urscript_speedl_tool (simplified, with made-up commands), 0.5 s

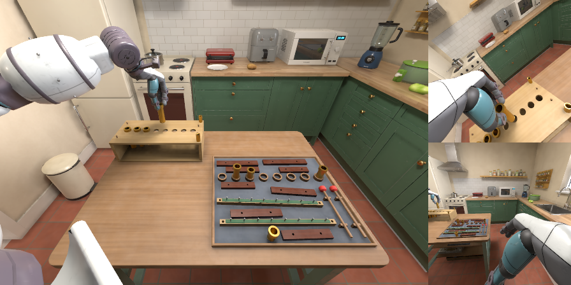R 586 223 -249, -46 83 30, 34 -15 93, 119, tips 21 -13 152, 30 130 154, 6 130 155. L -227 310 662, 0 100 0, -15 0 -99, 23, tips 21 -37 153, 34 -79 154, 8 -80 154. Base. Head 40 38. Camera 1375, 0 61 79, 100 0 0

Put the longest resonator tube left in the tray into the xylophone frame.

right: speedl(in_tool([0.000, 0.000, 0.000, 0.00, 0.00, 0.00]), a=5)
right: rq_move(0)
right: set_thumb([0.000, 0.000, 0.000])
right: set_index([0.000, 0.000, 0.000])
right: set_middle([0.000, 0.000, 0.000])
left: speedl(in_tool([-0.078, -0.017, 0.086, 0.00, 0.00, 0.00]), a=5)
left: rq_move(238)
left: set_thumb([0.000, 0.000, 0.000])
left: set_index([0.000, 0.000, 0.000])
left: set_middle([0.000, 0.000, 0.000])
set_base([0.000, 0.000, 0.000])
set_head([0.00, 0.00])
